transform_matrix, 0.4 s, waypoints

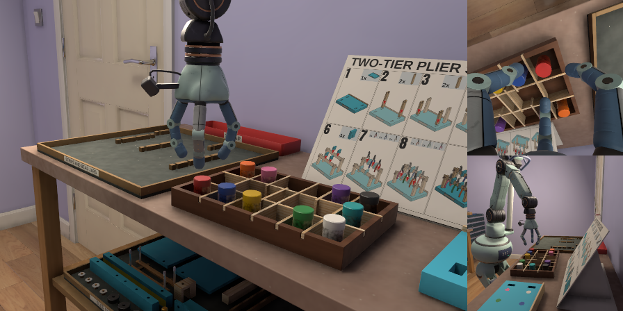R 377 -89 97, 0 0 -100, 50 87 0, 64, tips 0 -41 147, 35 20 147, -34 20 147. Base. Camera 84 -712 280, 48 84 -26, 87 -49 4
matrix: -0.866 0.501 0.000 0.377 0.501 0.866 -0.001 -0.089 0.000 -0.001 -1.000 0.097; gripper: 0.064; thumb: 0.000 -0.041 0.147; index: 0.035 0.020 0.147; middle: -0.034 0.020 0.147
base: 0.000 0.000 0.000

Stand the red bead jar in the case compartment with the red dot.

matrix: -0.866 0.500 -0.001 0.366 0.500 0.866 0.000 -0.039 0.001 -0.001 -1.000 0.135; gripper: 0.142; thumb: 0.000 -0.080 0.148; index: 0.071 0.041 0.147; middle: -0.070 0.040 0.146
